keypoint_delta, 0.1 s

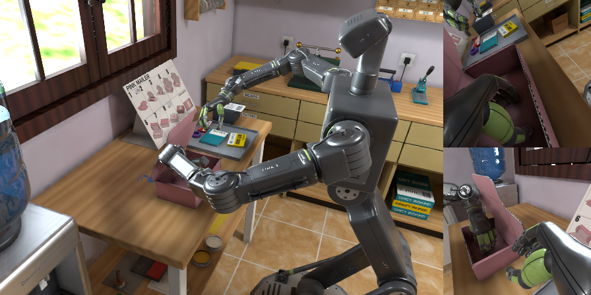R -1 675 1278, 5 72 -69, -94 -19 -27, 28, tips 15 25 124, 21 68 125, 4 68 125, -13 69 122, -27 70 109. L -54 805 1052, 17 98 -1, -25 3 -97, 50, tips 15 -14 124, 21 -79 126, 4 -79 125, -13 -80 122, -27 -82 109. Base. Camera 1644, 3 52 86, 100 -5 0

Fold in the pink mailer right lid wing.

R492503519488480475486480486t500500500i500500499m500500500r500500500l500500500 L500507500501499493503501501t499499500m500495502r500500500l500499500 B500500500
